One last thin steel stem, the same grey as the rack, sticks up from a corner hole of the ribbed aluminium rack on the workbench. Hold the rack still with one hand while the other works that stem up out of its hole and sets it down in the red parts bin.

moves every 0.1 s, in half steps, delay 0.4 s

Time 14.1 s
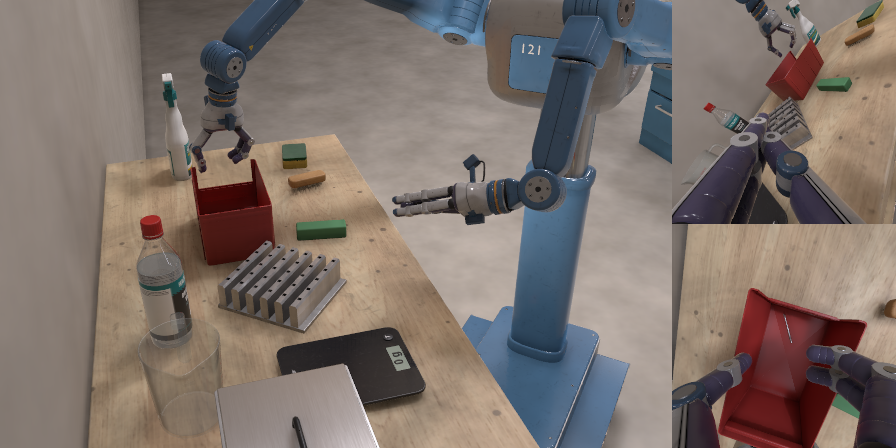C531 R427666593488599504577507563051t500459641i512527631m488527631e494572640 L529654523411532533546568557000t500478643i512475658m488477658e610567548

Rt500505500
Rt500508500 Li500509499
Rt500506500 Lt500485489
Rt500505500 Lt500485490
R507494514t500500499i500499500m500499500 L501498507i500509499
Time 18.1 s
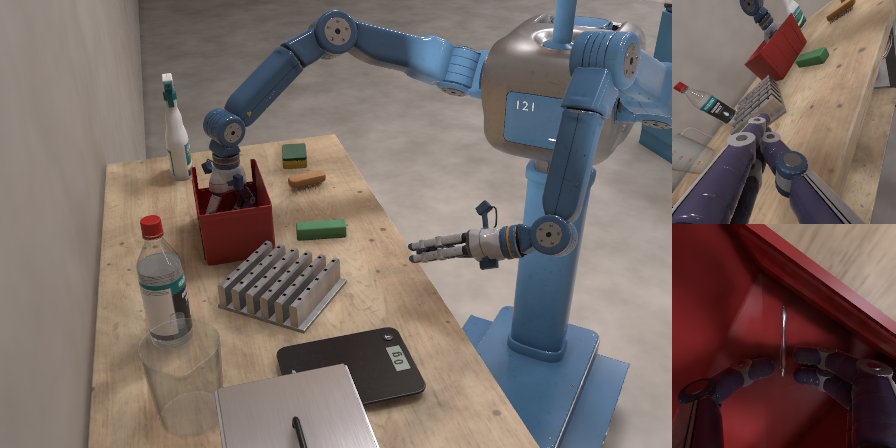C531 R428702593494600499564504577017t500482630i512516630m488516630e493606639 L533681521412535533548566557000t500478643i512476658m488478658e613595548

Rt500505500i500495500 Lt500484489
Rt500504500i500495500m500496501 Lt500485490
Rt500503500i500495500m500496501 Lt500484489
Rt500503500i500495500m500496501 Lt500486490
Rt500504500i500495500m500496501 Lt500485490
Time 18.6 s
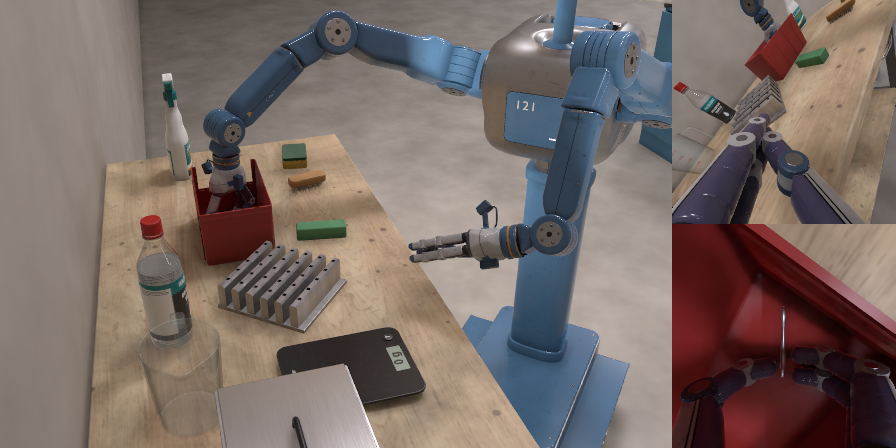C531 R428702594494600499564504577010t500486630i512514631m488513630e493606639 L534681522412535533548567557000t500478643i512476658m488478658e613595548

Rt500504500i500495500m500496501 Lt500486490
Rt500499500i500499500m500498501 Lt500485489
Rt500501498i500499498m500499499 Lt500486490
R504502511t500502497i500498497m500498498 Lt500484489
Ri500498499m500499499 Lt500485490
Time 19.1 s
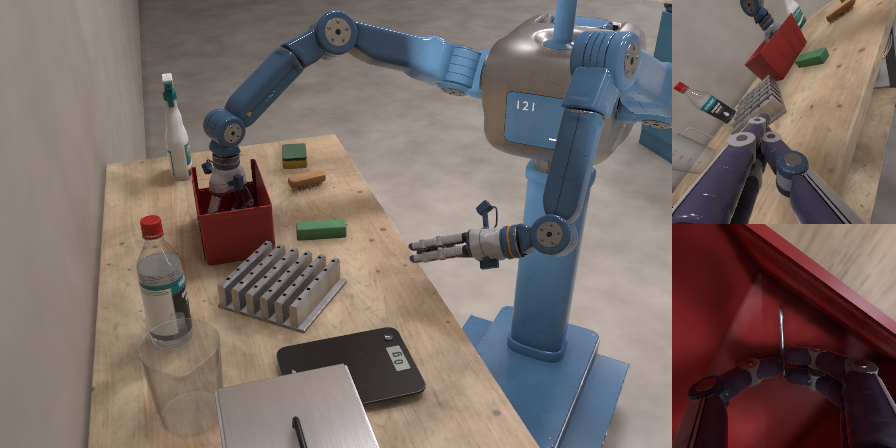C531 R428702593494600499564504577000t500490630i512507631m488508630e493606639 L534681521412535533548566557000t500478643i512476658m488478658e613595548

Rt500503499 Lt500484489
Lt500486490
Ri500497499 Lt500485490
R504494511 Lt500486490
R504488511 Lt500485489
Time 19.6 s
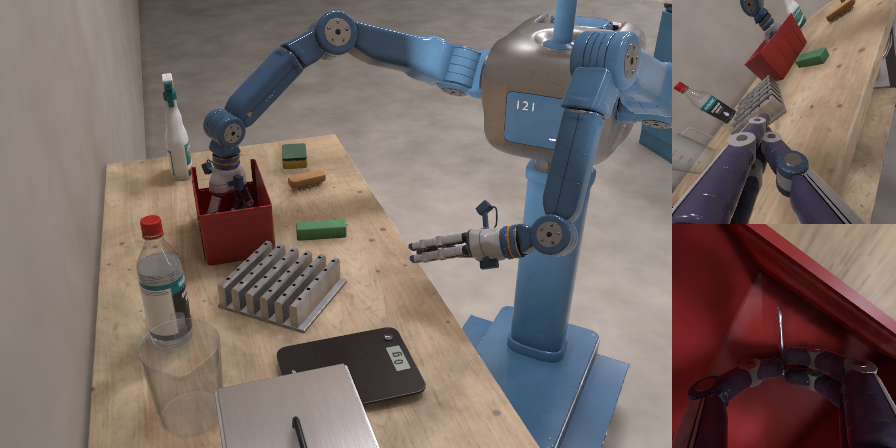C531 R428702593494600499564504577000t500490629i512507630m488507630e493606639 L534681521412535533548566557000t500478643i512476658m488478658e613595548

R505482509 Lt500486490
R508476508 Lt500485489
R509474504 Lt500485490
R511476496 Lt500484489
R513480484 Lt500485490
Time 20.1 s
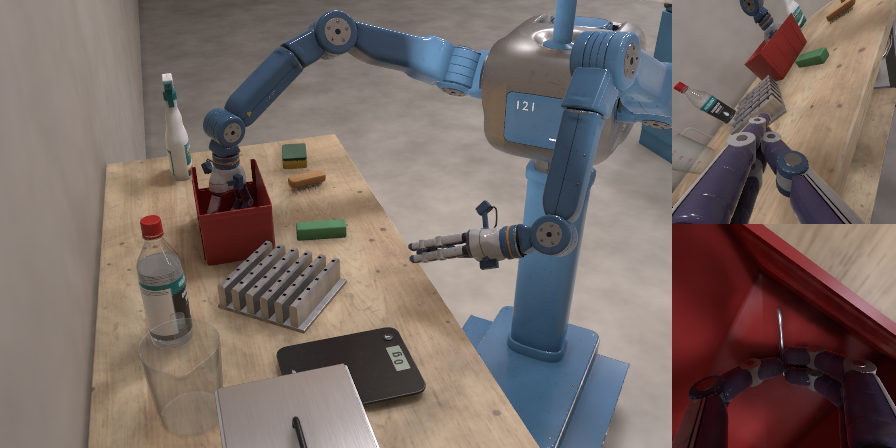C531 R428701593494600499564504577000t500491629i512507631m488507630e493605640 L533681521412535533548566557000t500478643i512476658m488479658e613595548

R516484474 Lt500485490
R517488470 Lt500486491
R519494471 Lt500485490
R517500477 Lt500486491
R513504484
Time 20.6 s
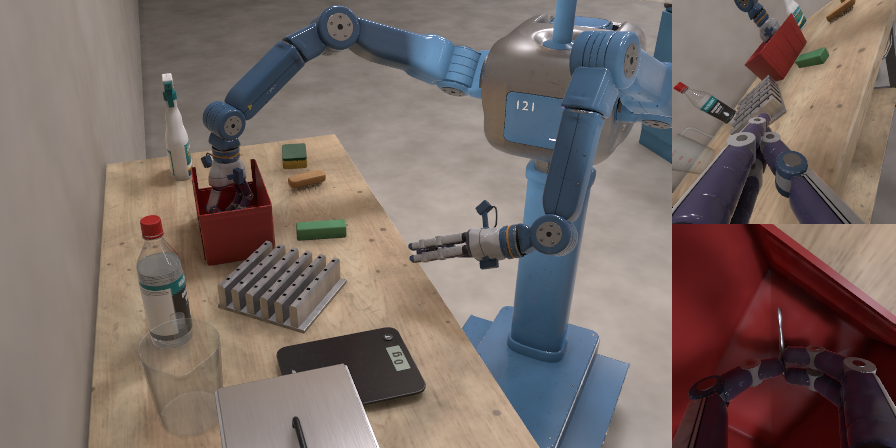C531 R429697589494600499564504577000t500491630i512507631m488507630e495603637 L533681521412535533548566557000t500478643i512476658m488479658e613595548

R509502493
R506500502 Lt500485490
Lt500486490
Lt500485490
Rm500498499 Lt500486491
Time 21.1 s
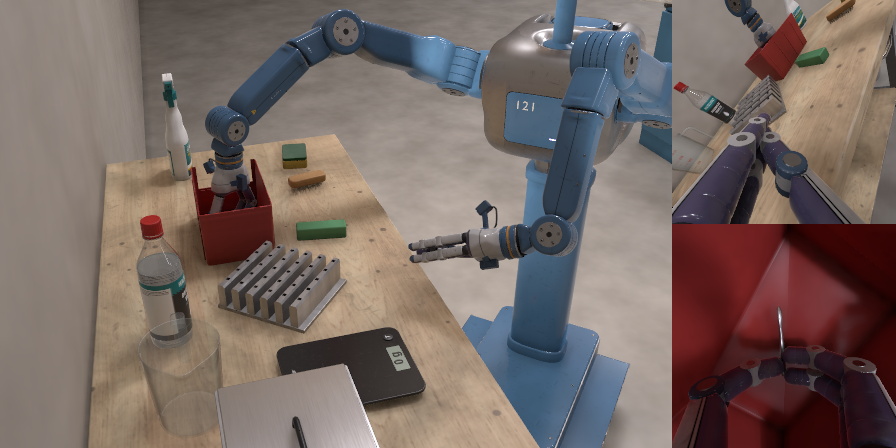C531 R432697581494600499564504577000t500491630i512507631m488507630e496603630 L534681521412535533548566557000t500478643i512476658m488479657e613595548

R504502511 Lt500485489
R504510511 Lt500486491
R504516511 Lt500486490
R504516511
R504512511 Lt500485489
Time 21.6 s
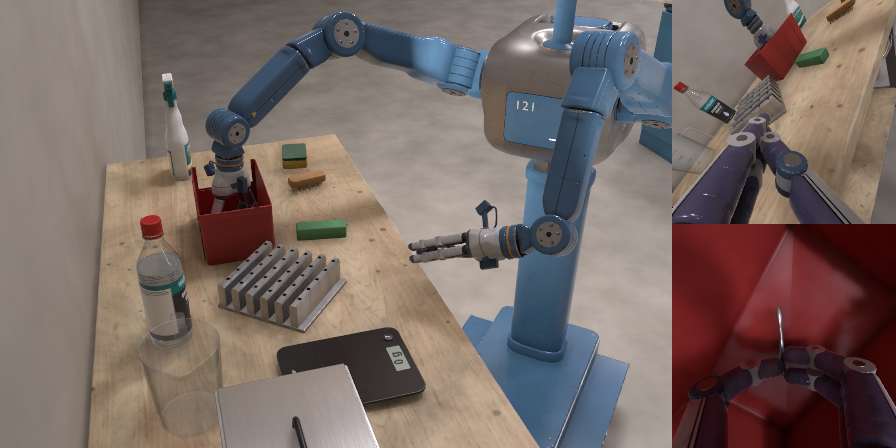C531 R432697580494600499564504577000t500491630i512507631m488507630e496604630 L533681521412535533548566557000t500478643i512476658m488479658e613595548

R504506511 Lt500485490
R504502511 Lt500484489
Lt500485490
hold
Lt500486491
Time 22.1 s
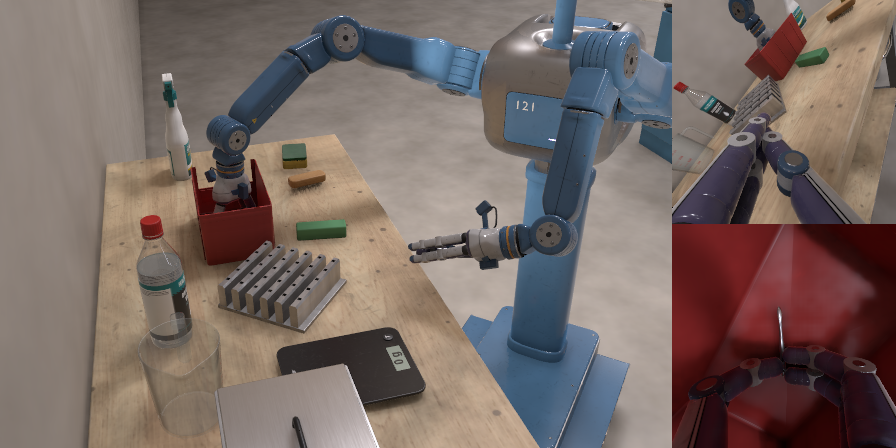C531 R432701580494600499564504577000t500491630i512507631m488507630e496606629 L533681521412535533548566557000t500478643i512477658m488479657e613595548

Lt500486490
Rt500501499i500499499m500499499 Lt500486491
Rt500501500i500499500m500499500 Lt500486490
Rt500498500i500502500m500502500
Rt500495500i500505500m500505500
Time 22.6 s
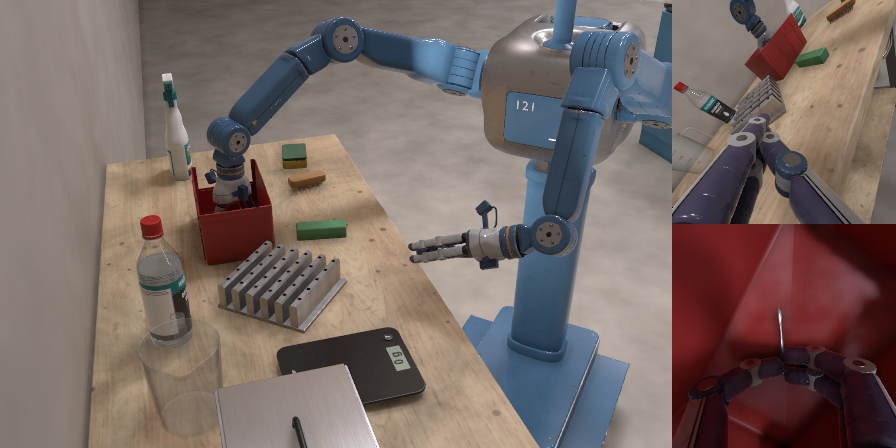C531 R432702580494600499564504577000t500491630i512507631m488507630e496606628 L533681521412535533548566557000t500478643i512476658m488479657e613595548

Rt500491501i500509500m500508500
Rt500494500 Lt500485489
Lt500485490
Lt500484489
Lt500485490
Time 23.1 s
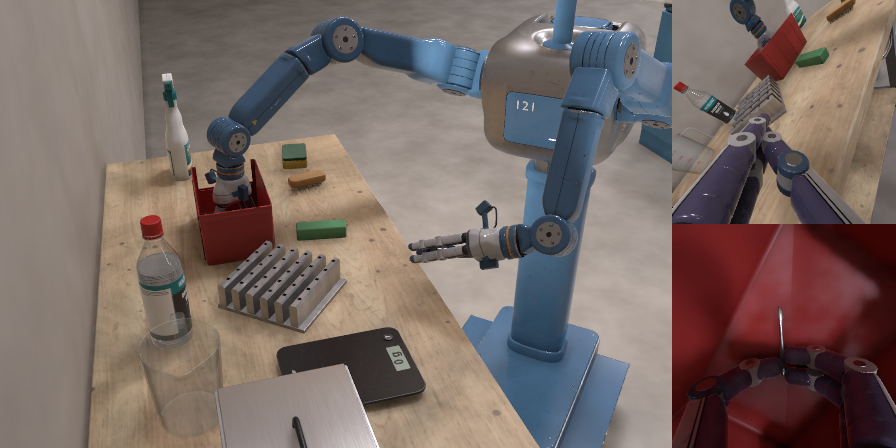C531 R432702580494600499564504577004t500488630i512509630m488510630e496606628 L533681521412535533548566557000t500478643i512477658m488479657e613595548

Rm500501500
R504488511 Lt500486491
R504474511 Lt500486490
R504452511 Lt500486491
R507428509 Lt500486490
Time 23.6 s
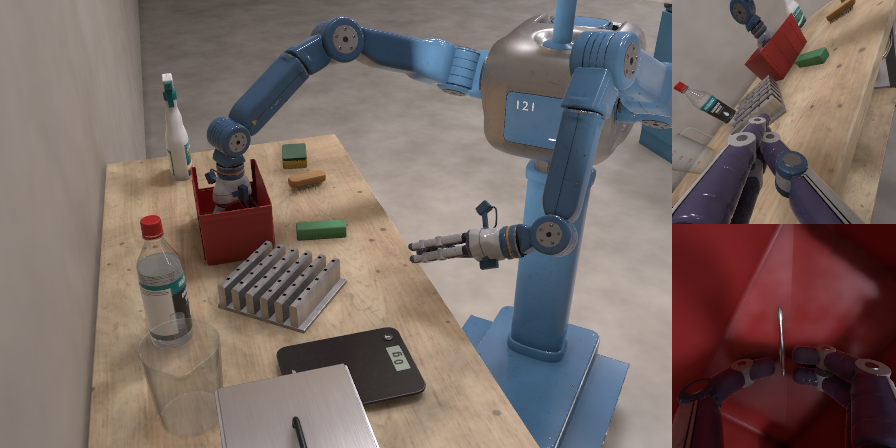C531 R432702580494600499564504577015t500483630i512516631m488515630e496606628 L533681521412535533548566557000t500478643i512477658m488479657e613595548

R507410509
R506398511 Lt500485490
R506394511
R508390512
R517396516 Lt500486490
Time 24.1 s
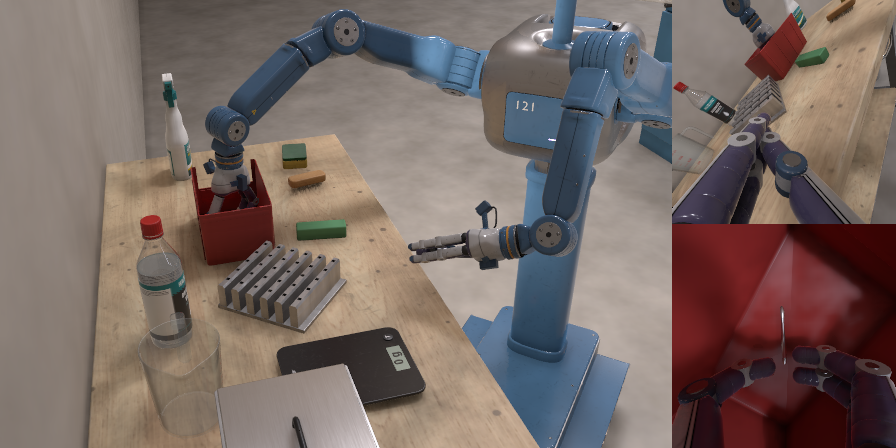C531 R432691580494600499564505577016t500483630i512516631m488516630e498600632 L533681521412535533548566557000t500478643i512477658m488479657e613595548

R532406522 Lt500485490
R540424528 Lt500486490
R538442527 Lt500485490
R529464523 Lt500486490
R515484515 Lt500485490
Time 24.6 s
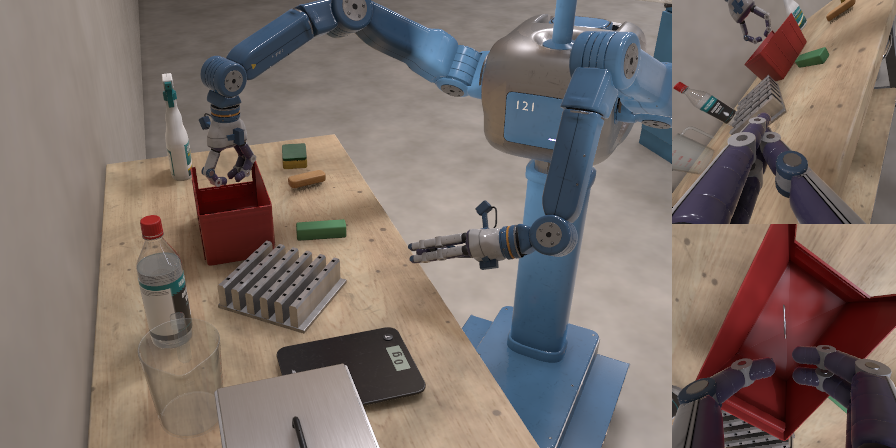C531 R433667581494600499564505577016t500483630i512516631m488516630e501591636 L533681521412535533548566557000t500478643i512477658m488479657e613595548

Lt500486491
Lt500485490
hold
hold
Lt500486491
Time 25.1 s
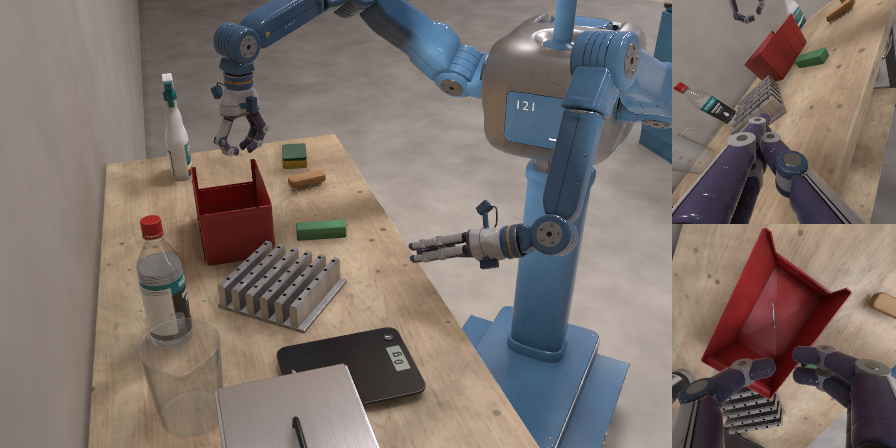C531 R441654585494600499564505577016t500483630i512516631m488516630e505583644 L534681522412535533548566557000t500478643i512477658m488479657e613595548

Lt500486490
Lt500486491
Lt500485490
Lt500486490
hold
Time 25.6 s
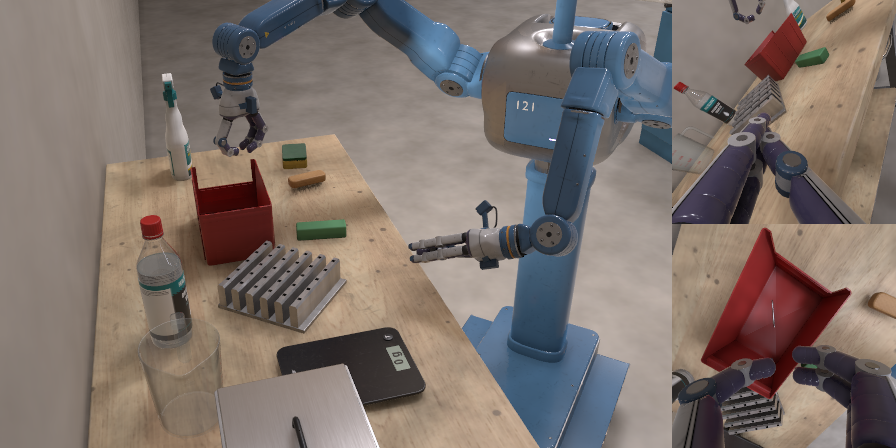C531 R440654584494600499564504577016t500483630i512516631m488516630e505583644 L534681521412535533548566557000t500478643i512477658m488479657e613595548

hold
Lt500485489
Lt500486490
Lt500485489
Lt500485490
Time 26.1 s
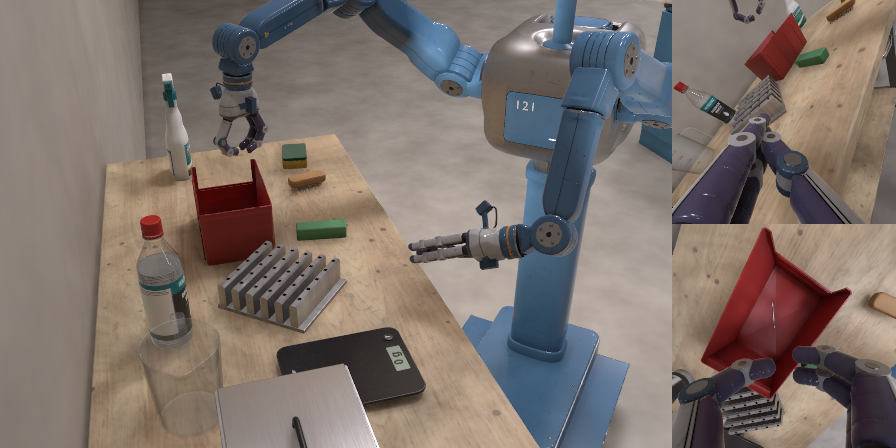C531 R440654584494600499564504577016t500483630i512516631m488516630e505583644 L534681521412535533548566557000t500478643i512477658m488480657e613595548

Lt500484489
Lt500485490
hold
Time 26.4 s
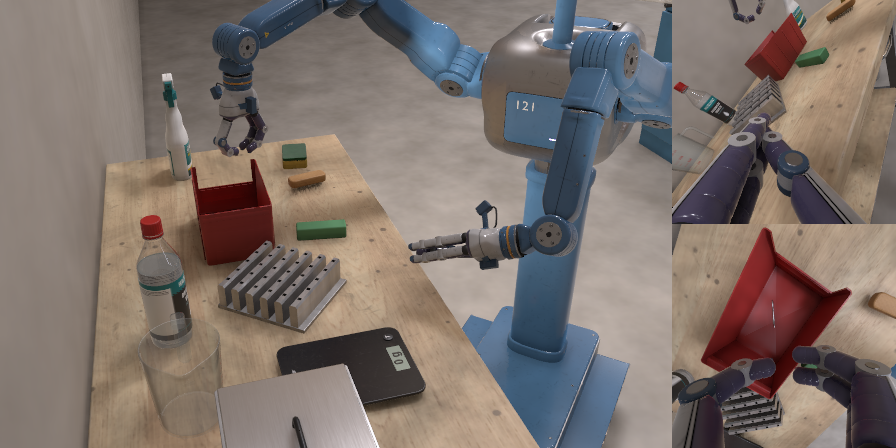C531 R440654584494600499564504577016t500483630i512516631m488516630e505583644 L533681521412535533548566557000t500478643i512477658m488480657e613595548

Lt500486491
Lt500486490
Lt500486491
Lt500486490
hold
hold
hold
Lt500485489
Lt500486490
Lt500485489
Lt500485490
Lt500485489
Lt500486490
Lt500485490
hold
hold
Lt500486490
Lt500485490
Lt500486490
Lt500485490
Lt500486490
Lt500485490
Lt500486491
Lt500485490
Lt500487491
Lt500486490
Lt500486491
Lt500485490
Lt500486490
Lt500486490
hold
Lt500485490
Lt500486490
Lt500485490
Lt500486491
Lt500485490
Lt500487491
Lt500486490
Lt500486491
Lt500485490
Lt500486490
Lt500486490
Lt500486491
Lt500485490
Lt500486490
hold
hold
Lt500485490
Lt500486490
Lt500485490
Lt500487491
Lt500486490
Lt500487491
Lt500485490
Lt500486490
Lt500485490
Lt500486490
Lt500485490
Lt500486491
Li500509499
hold
Lt500486490
hold
Lt500485490
Lt500486490i500510498
Lt500485490
Lt500487491i500509499
Lt500486490
Lt500487491
Lt500485490i500507499
Lt500486490i500507499
Lt500485490
Lt500486490i500508499
Lt500486490
Lt500487491
Lt500486490
hold
Lt500485490
Lt500486490
hold
Lt500487491
Lt500485490
Lt500486490
hold
Lt500487491
Lt500486490
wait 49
done
